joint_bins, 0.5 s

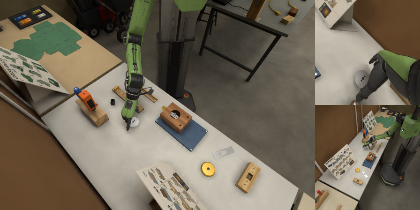R joints 0 22 91 -60 37, 486 -345 37, 2 -1 -100, 86 -51 2, 72, tips 15 -12 123, 15 106 124, 6 44 75, -10 39 67. Torso joints 872. Base. Camera 901 -270 806, -54 8 -84, 13 99 1

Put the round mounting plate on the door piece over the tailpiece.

128 127 124 132 128 126 128 141 128 128 113 126 128 128 128 128 128 128 128 128 128 128
